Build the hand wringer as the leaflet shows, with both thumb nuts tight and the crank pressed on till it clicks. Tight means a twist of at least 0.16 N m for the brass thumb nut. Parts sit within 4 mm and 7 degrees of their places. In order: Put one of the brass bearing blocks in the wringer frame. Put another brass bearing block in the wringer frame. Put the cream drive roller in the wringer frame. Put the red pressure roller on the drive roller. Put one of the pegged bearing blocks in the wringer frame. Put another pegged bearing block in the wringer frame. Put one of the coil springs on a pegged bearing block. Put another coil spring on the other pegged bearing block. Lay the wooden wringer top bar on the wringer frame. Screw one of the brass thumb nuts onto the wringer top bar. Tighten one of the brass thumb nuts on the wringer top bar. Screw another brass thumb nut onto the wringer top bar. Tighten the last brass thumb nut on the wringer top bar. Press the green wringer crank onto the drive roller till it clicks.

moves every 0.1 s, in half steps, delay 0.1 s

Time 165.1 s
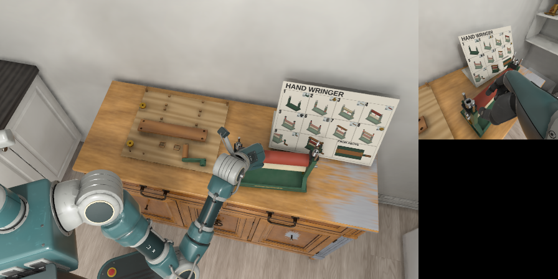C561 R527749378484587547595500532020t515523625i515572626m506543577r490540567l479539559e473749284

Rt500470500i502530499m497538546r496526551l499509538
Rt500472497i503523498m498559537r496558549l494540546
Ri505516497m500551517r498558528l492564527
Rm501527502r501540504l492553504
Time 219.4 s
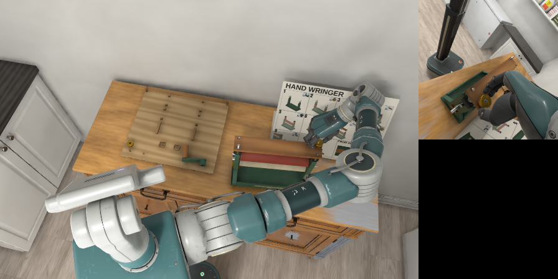C561 R589748385499600501404499472033t515523624i523570625m506570625r490540566l479539559e581678324

hold
hold
R497498497t500504500i500497500m500496500
Rt500505500i500496500m500495500
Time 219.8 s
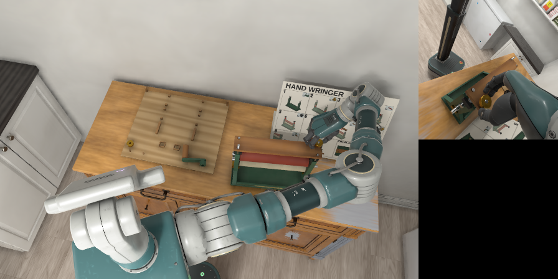C561 R589748385499600501404499472032t515523624i523570625m506570625r490540566l479539559e581678324

Rt500502500i500496500m500494500
Rt500499500i500496500m500494500
R495498494500502500500t500499500i500496500m500494500
R495498494498508499500i500495500m500500499
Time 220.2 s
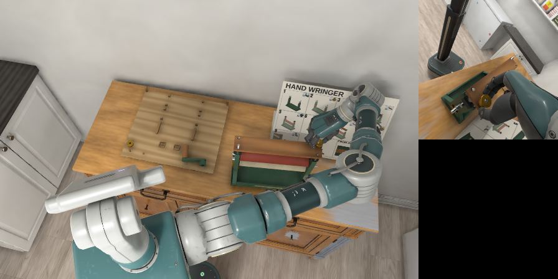C561 R588748386499600502404499472026t515523625i524565625m507564626r490540566l479539559e581678324

R497498495500542500500t500503499i500499500m500498499
R497498497500580500500t500510498i500498499m500495498r500500499l500500499e503418478
R497496495500608500500t501518496i499496498m499492497r500500497l500500497
R497496497502618501500t502520495i499493497m499491496
